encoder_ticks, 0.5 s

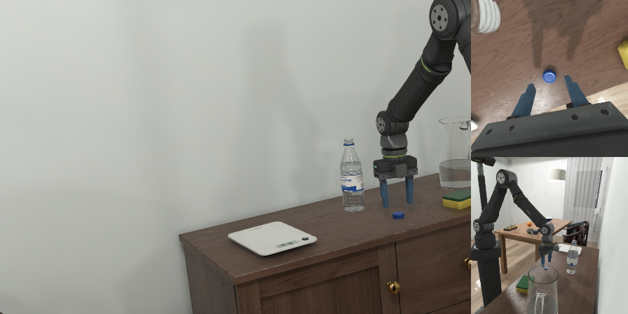R joints -44 43 87 0 50 -168, 416 388 849, 0 1 -100, 53 -85 -1, 60. Camera -1491 32 1421, 90 39 -20, 37 -92 -12
1545,2535,3033,2053,2620,133,60

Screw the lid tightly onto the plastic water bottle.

1545,2576,3035,2054,2579,133,40
